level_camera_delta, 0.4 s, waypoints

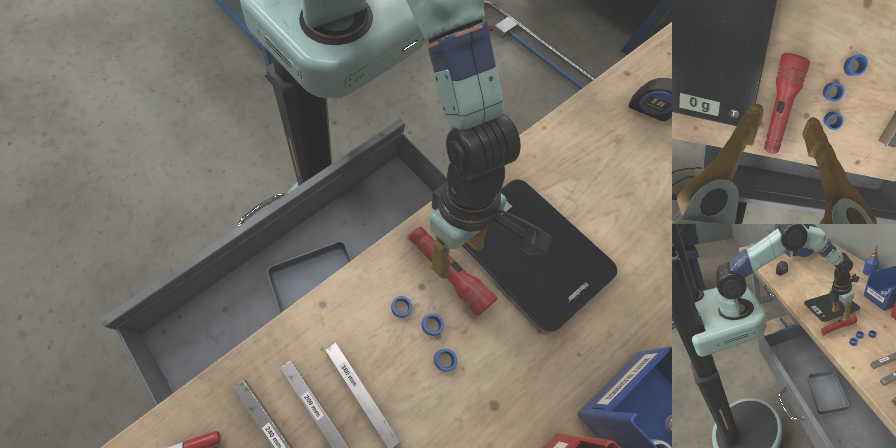R 160 543 179, 13 98 -16, -79 0 -61, 52. Camera 783, -3 92 39, 100 3 0

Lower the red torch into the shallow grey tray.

R500500499500500500495
